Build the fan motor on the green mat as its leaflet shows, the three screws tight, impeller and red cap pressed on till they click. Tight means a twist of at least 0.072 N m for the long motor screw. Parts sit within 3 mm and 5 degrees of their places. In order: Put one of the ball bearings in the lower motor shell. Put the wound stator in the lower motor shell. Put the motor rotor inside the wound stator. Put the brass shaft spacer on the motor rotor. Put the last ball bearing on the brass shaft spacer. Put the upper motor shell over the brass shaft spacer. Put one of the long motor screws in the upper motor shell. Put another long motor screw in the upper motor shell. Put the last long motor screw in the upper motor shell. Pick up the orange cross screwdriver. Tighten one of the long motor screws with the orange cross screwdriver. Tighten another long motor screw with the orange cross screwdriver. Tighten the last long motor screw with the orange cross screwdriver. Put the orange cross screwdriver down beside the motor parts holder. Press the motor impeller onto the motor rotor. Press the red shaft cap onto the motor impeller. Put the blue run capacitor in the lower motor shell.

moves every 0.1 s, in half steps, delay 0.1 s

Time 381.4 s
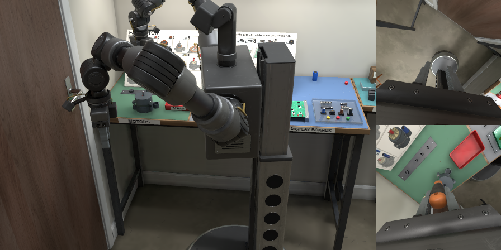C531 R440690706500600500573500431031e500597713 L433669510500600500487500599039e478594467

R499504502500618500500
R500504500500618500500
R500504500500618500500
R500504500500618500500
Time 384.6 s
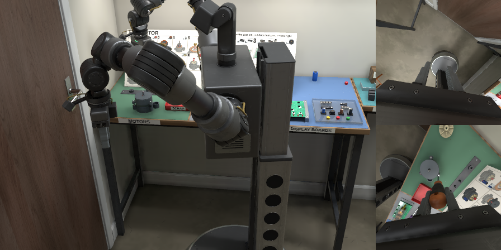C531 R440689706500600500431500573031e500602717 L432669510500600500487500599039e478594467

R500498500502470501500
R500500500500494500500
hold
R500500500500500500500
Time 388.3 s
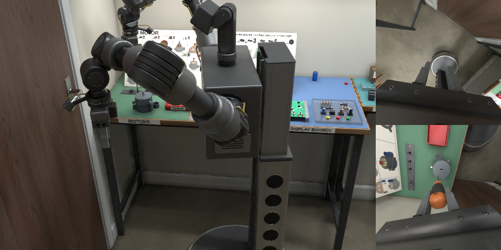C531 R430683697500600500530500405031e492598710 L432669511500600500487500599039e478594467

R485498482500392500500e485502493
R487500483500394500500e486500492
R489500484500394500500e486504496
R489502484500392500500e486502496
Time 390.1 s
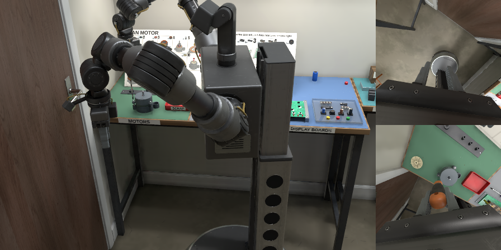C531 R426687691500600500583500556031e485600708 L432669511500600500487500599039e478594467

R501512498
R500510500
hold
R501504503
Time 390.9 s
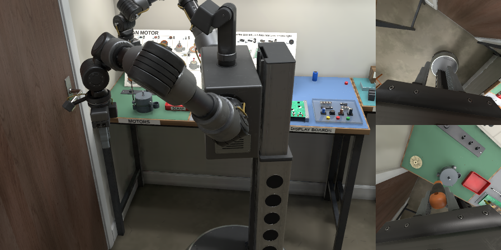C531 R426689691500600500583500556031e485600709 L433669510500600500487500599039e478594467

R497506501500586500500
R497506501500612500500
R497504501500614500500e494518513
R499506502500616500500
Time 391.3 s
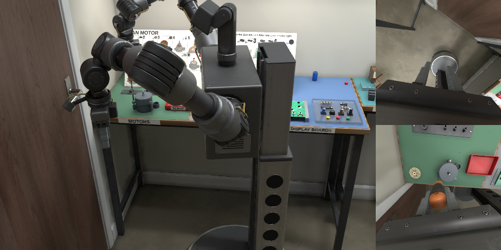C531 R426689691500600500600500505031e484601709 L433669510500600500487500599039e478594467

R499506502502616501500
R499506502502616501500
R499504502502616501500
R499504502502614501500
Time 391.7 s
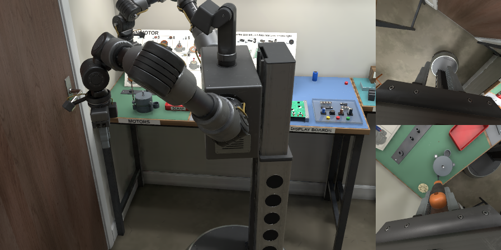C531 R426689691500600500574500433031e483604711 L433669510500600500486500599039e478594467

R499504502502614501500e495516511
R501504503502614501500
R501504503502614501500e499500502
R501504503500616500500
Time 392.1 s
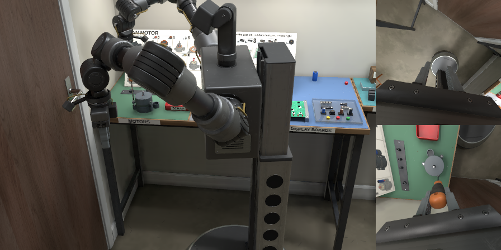C531 R426689691500600500506500400031e483606713 L432669510500600500486500599039e478594467

R499504502503616499500
R499504502501614498500
R499504502501614498500e498498496
R501504503500614500500
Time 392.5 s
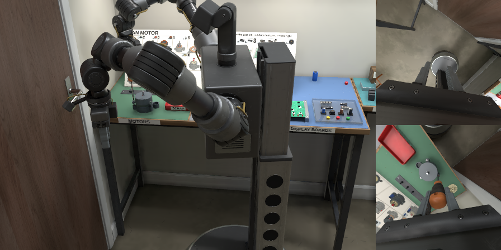C531 R426689691500600500434500425031e482606713 L432669510500600500487500599039e478594466

R500504500503614499500
R500504500501616498500
R500502500501616498500e498502499
R501502503500614500500e503492495
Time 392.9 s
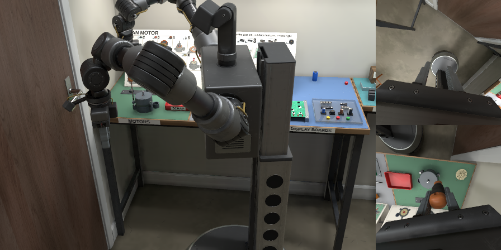C531 R426689691500600500400500493031e482606713 L433669510500600500486500599039e478594467

R502502501500614500500
R502502501500614500500
R500504500500612500500
R499504502498614499500e501498498
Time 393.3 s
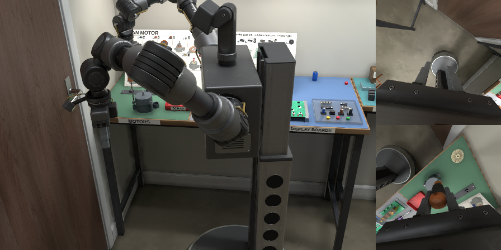C531 R426689691500600500424500565031e483606713 L433669510500600500487500599039e478594467

R500504500498614499500
R500504500500614500500
R500504500500614500500
R499504502498614499500
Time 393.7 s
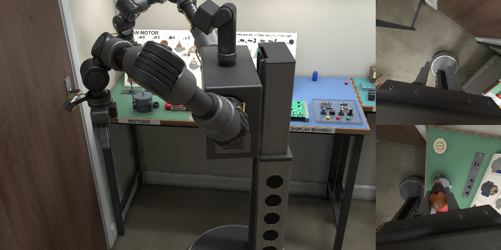C531 R426689691500600500491500600031e483606713 L433669510500600500487500599039e478594467

R499502502500608500500
R499498502500570500500
R500494500500524500500
R500494500500462500500
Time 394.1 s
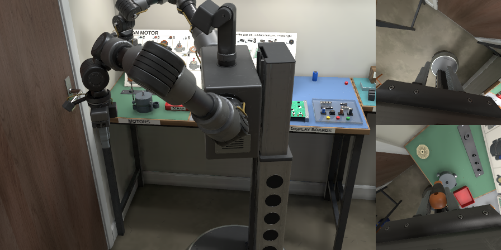C531 R426689691500600499548500587031e482608714 L432669510500600500487500599039e478594467

R501496498502414501500
R501498498500388500500
R500498500500384500500
R500498500500386500500
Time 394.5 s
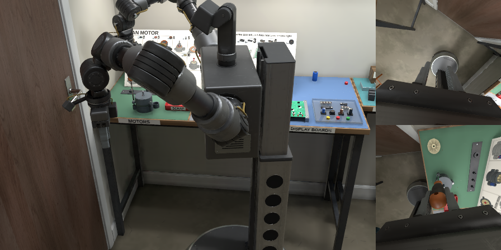C531 R426688691500600500494500600031e483606713 L432669511500600500486500599039e478594467

R500498500500384500500e503492495
R500498500500382500500
R500498500500382500500e501498498
R500498500500382500500
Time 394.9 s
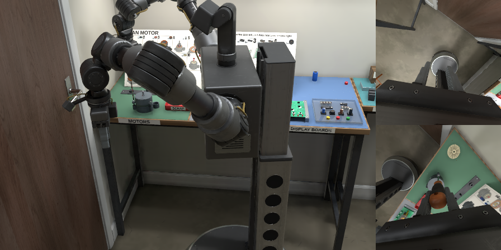C531 R426688691500600500424500566031e483604711 L432669511500600500487500599039e478594467

R500500500500384500500
R500500500500382500500
R500500500500384500500
R500498500500384500500
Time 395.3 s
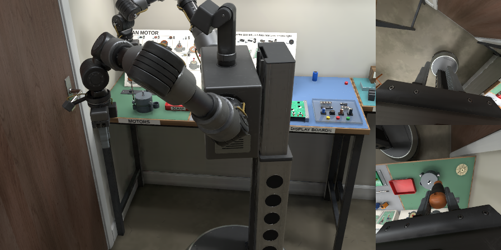C531 R426688691501600500400501492031e483602710 L432669511500600500486500599039e478594467

R500498500500384500500e503490492
R500498500500384500500e500506507
R500500500500382500500
R500500500500384500500
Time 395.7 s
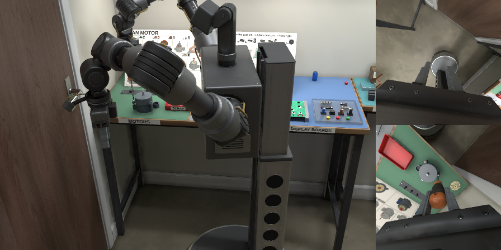C531 R426688691500600500436501423031e484600708 L432669510500600500487500599039e478594467

R501500498500382500500e504496498
R501498498500382500500e502508508
R500498500500382500500
R501500503500384500500
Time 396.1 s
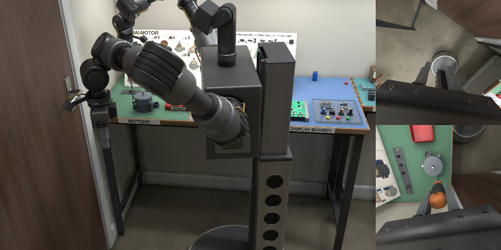C531 R426688691500600501511501401031e484601709 L432669510500600500487500599039e478594467

R500500500500384500500e504494498
R501500498500384500500e499508509
R501500498500390500500
R500500500498428499500
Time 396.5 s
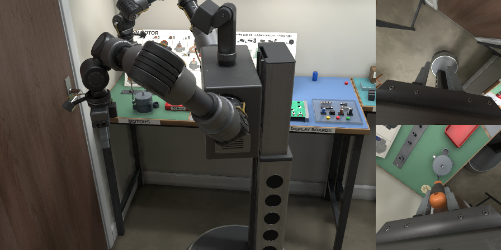C531 R426688691499600501578501438031e484600709 L432669510500600500487500599039e478594467

hold
R500498500500494500500
hold
hold
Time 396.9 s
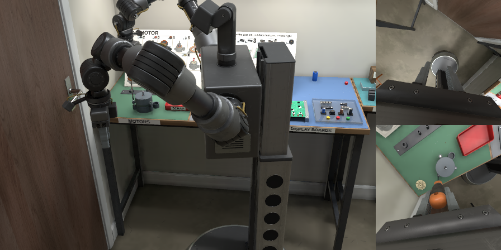C531 R426688691500600500590500457031e484600709 L432669511500600500487500599039e478594467

R504500498
hold
R504504498
R501506498500506500500
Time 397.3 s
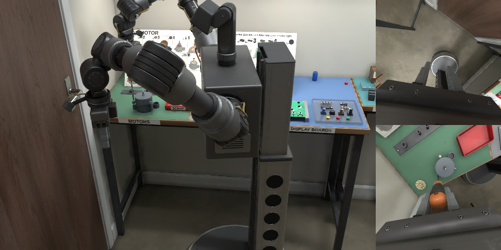C531 R426688691499600500590501457031e485600709 L432669511500600500487500599039e478594467

R500506500500544500500
R500504500500586500500
R499502502500612500500e495516511
R499502502500616500500
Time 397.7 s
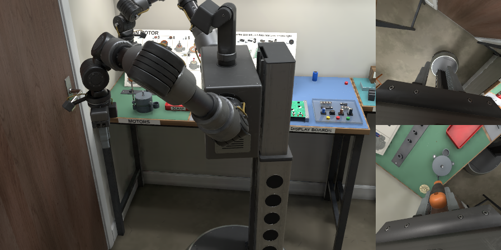C531 R426689691500600500569501427031e484601710 L432669510500600500487500599039e478594467

R499502502500616500500
R499502502500616500500
R500502500500616500500
R500502500500616500500e494516510
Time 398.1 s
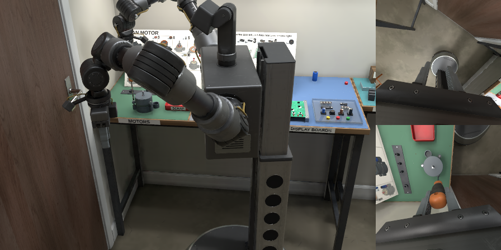C531 R426689691500600500496500400031e483604711 L432669510500600500486500599039e478594467

R502504501501616498500
R501504503500616500500
R502504501500616500500e498500499
R502504501501616498500
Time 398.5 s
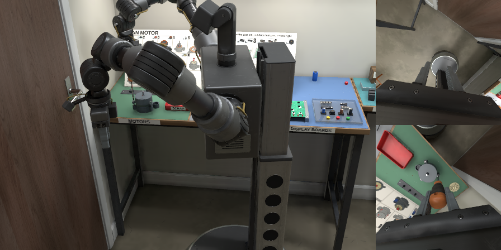C531 R426689691500600500426500433031e483606713 L432669510500600500487500599039e478594467

R502504501501618498500
R502504501499618497500
R502504501499618497500e500496496
R502504501499616497500
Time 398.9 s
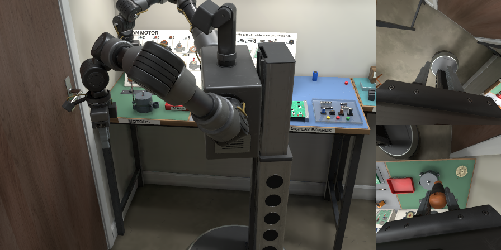C531 R426689691500600500400500507031e483607714 L432669510500600500487500599039e478594467

R502502501499616497500
R502504501499616497500
R502504501498618499500e500498500
R503504499498616499500
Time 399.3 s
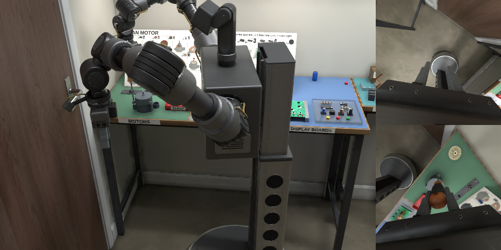C531 R426689691500600500435500576031e483607713 L432669510500600500486500599039e478594467

R501504498500616500500
R501504498499616497500
R500504500498616499500
R501502498498610499500
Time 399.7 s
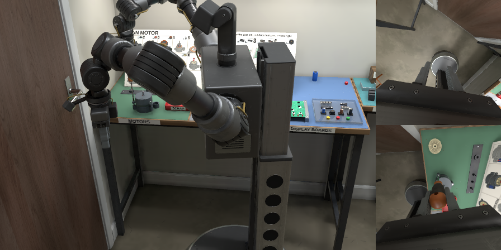C531 R426689691500600500509500600031e483607714 L432669510500600500487500599039e478594467

R501498498498572499500
R499494497498524499500
R498492499498462499500
R500494500498414499500
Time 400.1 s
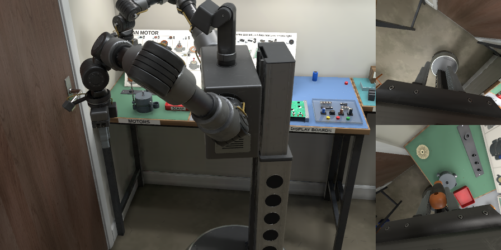C531 R426689691500600500545500589031e482608714 L432669511500600500487500599039e478594467

R501496498499390502500
R500500500499384502500
R500500500500384500500
R502500501500384500500
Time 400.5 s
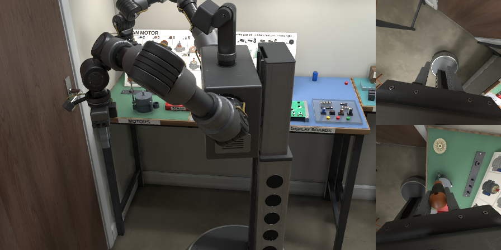C531 R426688691500600499474501596031e483605713 L432669511500600500487500599039e478594467

R502500501502384501500e501492494
R502500501502384501500e501498498
R500500500502384501500
R500498500500382500500
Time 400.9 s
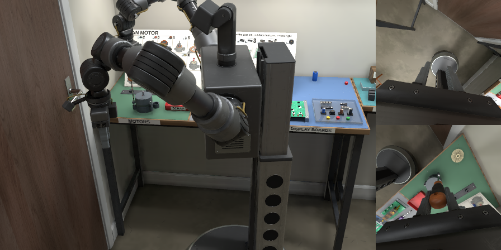C531 R426689691500600500413500549031e483604711 L432669510500600500487500599039e478594467

R500498500500382500500
R500498500500382500500
R500498500500384500500e501490491
R500498500500384500500
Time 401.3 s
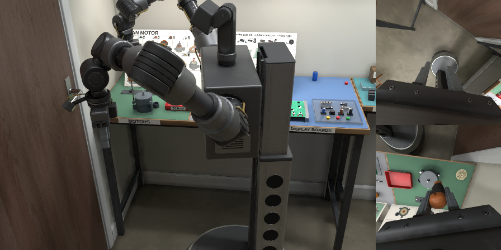C531 R426688691500600500404500472031e484601709 L432669510500600500487500599039e478594467

R500500500500384500500e500504504
R501500498500384500500
R501500498500382500500e502500501
R502500501500384500500
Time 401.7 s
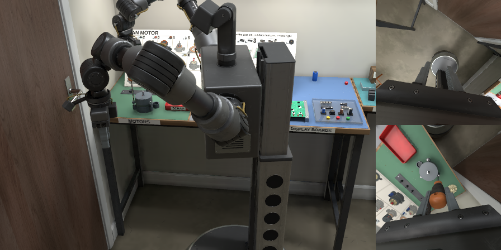C531 R426688691500600500453500412031e484601709 L432669511500600500487500599039e478594467

R500498500500384500500e500508507
R500498500500382500500
R500500500500382500500
R500500500500382500500e503492495
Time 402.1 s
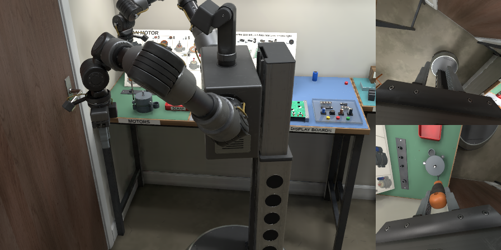C531 R426688691500600500531500405031e484601709 L432669511500600500487500599039e478594467

R500498500500384500500
R500498500500390500500e503498499
R500498500500428500500
R500498500500470500500
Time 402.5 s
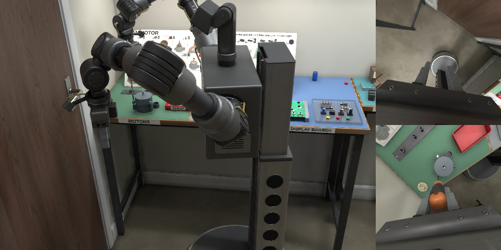C531 R426688691500600500588500452031e484599708 L432669510500600500487500599039e478594467

hold
hold
R501504498500500500500
R501510498500506500500
R501508498500544500500
